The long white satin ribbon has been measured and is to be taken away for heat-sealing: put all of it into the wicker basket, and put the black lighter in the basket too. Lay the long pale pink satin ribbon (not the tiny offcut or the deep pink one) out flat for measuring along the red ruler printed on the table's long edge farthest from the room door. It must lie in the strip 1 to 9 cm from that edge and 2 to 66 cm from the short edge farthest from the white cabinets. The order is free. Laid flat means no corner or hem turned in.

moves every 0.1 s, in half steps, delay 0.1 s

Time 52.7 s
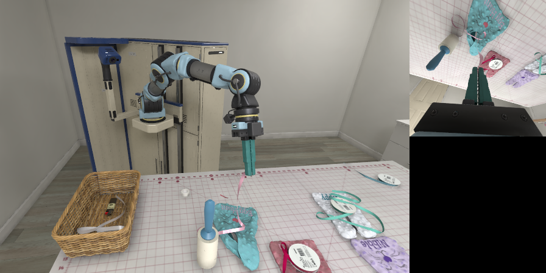C525 R533582378511591461590507542002e462526466

R491404513488508497500
R491404511490510497500
R491406511489508495500
R493408511487508493500
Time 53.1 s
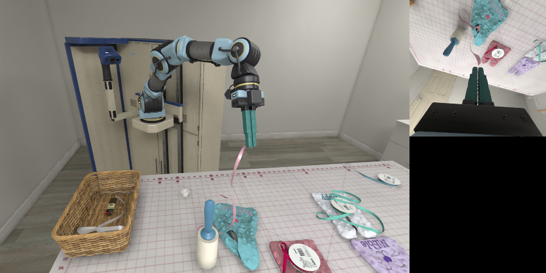C525 R531561380510587452593509535002e461517473

R495408513487508493500
R497410514487510493500
R497412514487510491500
R502416516489510489500e496480520
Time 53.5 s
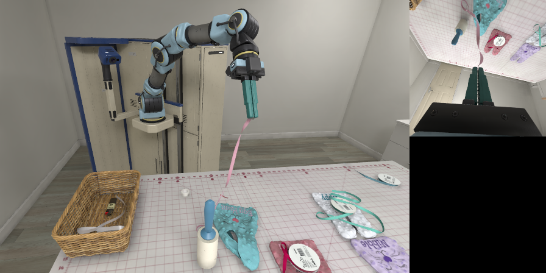C525 R530541383511582444596507529002e460510480

R506418520489512489500e500484520
R508424523489514487500e504484526
R513430527489514487500
R517434531489514485500
